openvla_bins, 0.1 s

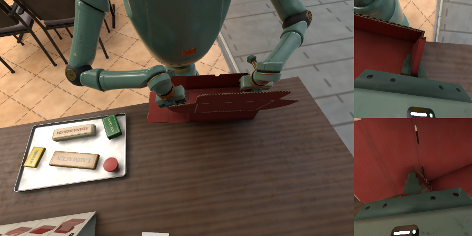R 13 -36 778, 38 45 81, 92 -21 -32, 0. L 307 -120 808, 4 16 99, 100 -5 -3, 9. Base. Camera 1482, -5 -50 -86

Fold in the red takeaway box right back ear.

134 126 129 126 122 131 0 128 128 128 128 128 128 4 128 128 128
